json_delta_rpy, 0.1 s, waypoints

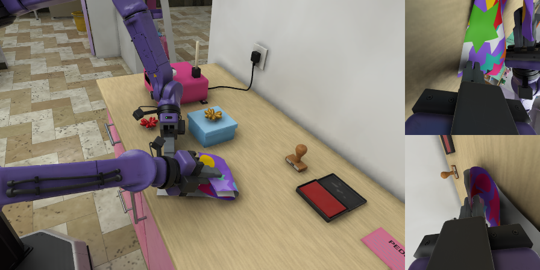R 679 197 53, 63 64 -44, -31 -31 -90, 6. L 542 239 19, 33 -75 -57, 23 -52 82, 4. Camera 759 -252 517, -20 77 -60, 95 30 7

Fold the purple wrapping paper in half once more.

{"right": {"position": {"x": 0.3, "y": 0.8, "z": -0.5}, "rotation": {"roll": -0.4, "pitch": 0.4, "yaw": 0.1}, "grip": 0.01}, "left": {"position": {"x": 0.0, "y": 0.6, "z": -4.5}, "rotation": {"roll": -0.1, "pitch": 0.3, "yaw": -1.7}, "grip": 0.08}}
